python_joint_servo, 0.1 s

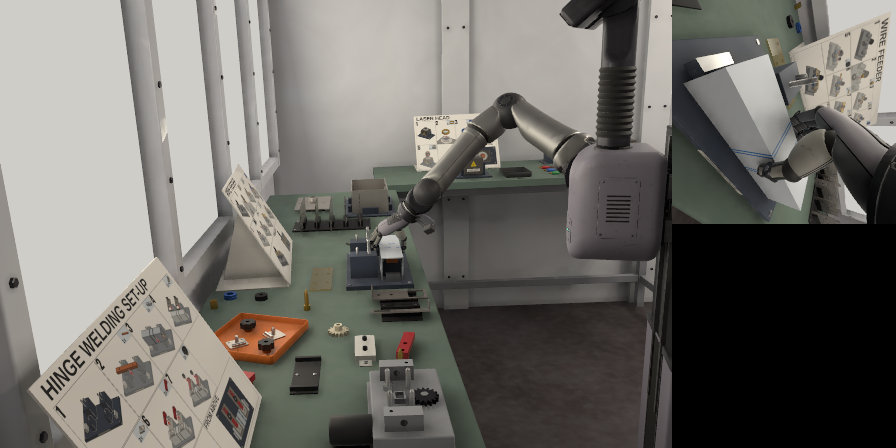R joints 130 41 20 106 -130 -33 64, 558 -256 908, 11 -38 -92, 96 28 0, 52, tips 13 6 104, 17 70 105, 3 70 105, -10 70 102. Torso joints 774. Base. Camera 215 1301 1403, 29 -92 -25, -96 -29 -5
arm.servo_j([2.273, 0.720, 0.353, 1.846, -2.270, -0.579, 1.125])
arm.gripper.move(0.052)
arm.move_thumb(0.013, 0.006, 0.104)
arm.move_index(0.017, 0.070, 0.105)
arm.move_middle(0.003, 0.070, 0.105)
arm.move_ring(-0.010, 0.070, 0.102)
torso.move(0.774)
base.move(0.000, 0.000, 0.000)

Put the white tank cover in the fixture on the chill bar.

arm.servo_j([2.272, 0.718, 0.352, 1.846, -2.266, -0.578, 1.123])
arm.gripper.move(0.055)
arm.move_thumb(0.013, 0.004, 0.104)
arm.move_index(0.017, 0.073, 0.105)
arm.move_middle(0.003, 0.073, 0.105)
arm.move_ring(-0.010, 0.073, 0.102)
base.move(0.000, 0.000, -0.001)
